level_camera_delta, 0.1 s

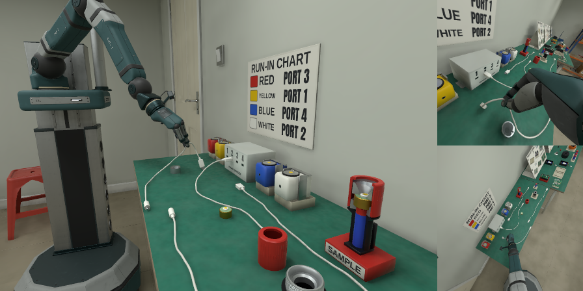R -111 159 784, 36 90 23, 54 0 -84, 0, tips 16 40 124, 18 50 125, 7 44 64. Base. Camera 1060, 0 21 98, 100 1 0

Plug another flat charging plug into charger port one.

R499499501500499501500t501516494i501486494m500500499 B500500500
